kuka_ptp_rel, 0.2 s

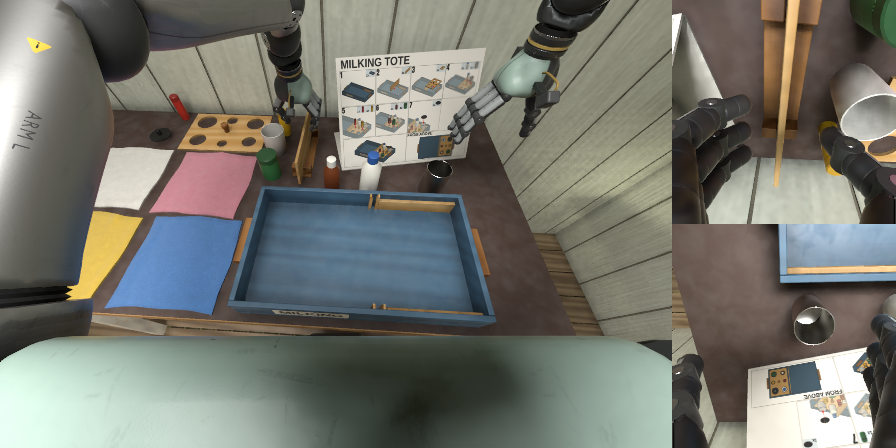R joints 138 38 -136 90 -78 36 41, 560 -333 1042, 0 0 -100, 0 100 0, 126, tips 0 -75 145, 23 74 147, 0 74 147, -23 74 147. L joints 111 5 -126 55 -63 26 49, 739 101 944, 24 -2 -97, 8 100 0, 54, tips 0 38 145, 23 -33 147, 0 -33 147, -23 -33 147. Torso joints 655. Base. Head 0 58. Camera 125 -2 1367, 53 0 -85, 0 -100 0

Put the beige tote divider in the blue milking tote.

L: PTP_REL {A1 -2.42, A2 -1.49, A3 -0.85, A4 -3.20, A5 1.17, A6 0.07, A7 -0.67}
L: GRIP(40.0)
L: SET_thumb({thumb_x 0.0, thumb_y -7.4, thumb_z -2.0})
L: SET_index({index_x 0.0, index_y 6.3, index_z -1.0})
L: SET_middle({middle_x 0.0, middle_y 6.3, middle_z -1.0})
L: SET_ring({ring_x 0.0, ring_y 6.3, ring_z -1.0})
